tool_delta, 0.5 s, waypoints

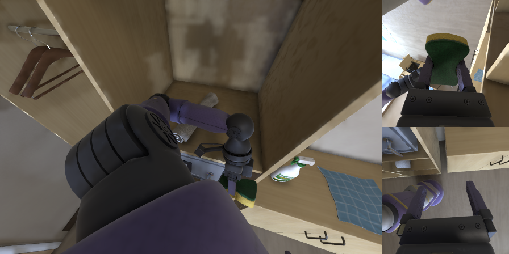R 285 456 -63, 21 78 59, 96 -6 -26, 68. L 121 383 105, 8 90 -44, 48 35 80, 39. Head 62 51. Camera 1659, 0 77 63, 100 0 0

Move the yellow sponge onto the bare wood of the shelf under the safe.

R500500500501501499500 L536486600506511515497
